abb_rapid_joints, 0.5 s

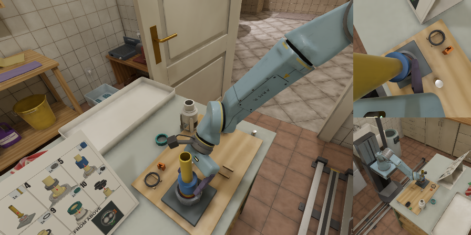R joints 23 46 29 107 41 31 54, 607 92 121, 24 62 -75, 94 -34 2, 68. Torso joints 555. Camera 411 306 603, 50 -54 -68, -79 -61 -9
MoveAbsJ [23.3,45.7,28.7,106.6,40.7,30.6,54.0], vmax, fine, tool0;
g_MoveTo 67.7;
Set_torso [555.3];

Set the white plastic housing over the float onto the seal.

MoveAbsJ [27.0,41.3,28.8,107.7,35.9,35.9,55.4], vmax, fine, tool0;
